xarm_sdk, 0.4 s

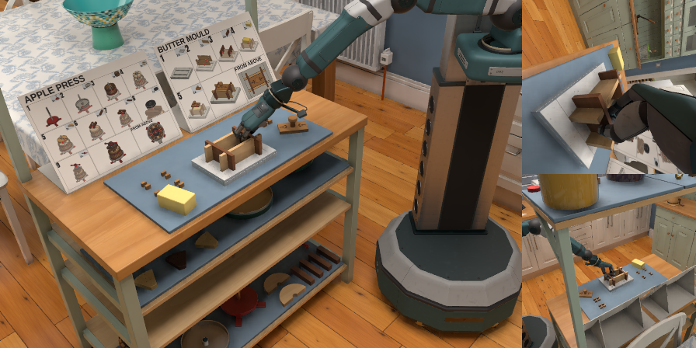R 213 -759 75, -35 -41 -84, 73 -68 3, 5, tips 15 34 124, 21 53 126, 4 55 126. Base. Camera 1629 -604 961, -81 -6 -59, -5 100 -4
arm.set_servo_cartesian([213.2, -759.3, 74.6, 178.2, 32.3, 46.0])
arm.set_gripper_position(46)
arm.move_thumb(14.7, 33.7, 124.4)
arm.move_index(20.6, 53.2, 125.5)
arm.move_middle(3.8, 54.6, 125.5)
base.move(0.0, 0.0, 0.0)

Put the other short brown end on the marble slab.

arm.set_servo_cartesian([213.4, -758.6, 73.5, 178.3, 32.4, 46.0])
arm.set_gripper_position(137)
arm.move_thumb(14.5, 27.7, 124.5)
arm.move_index(21.1, 59.4, 125.9)
arm.move_middle(3.7, 60.2, 125.8)
